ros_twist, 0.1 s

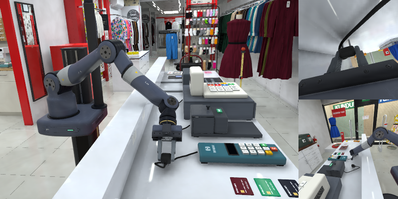R 410 559 46, 80 -1 -60, 2 100 0, 35. Camera 1143 609 482, -95 -13 -29, -13 99 -4

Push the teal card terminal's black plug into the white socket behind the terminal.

twist: {linear: {x: -0.016, y: 0.011, z: 0.078}, angular: {x: 0.63, y: 0.39, z: -0.55}}
gripper: {position: 0.000}
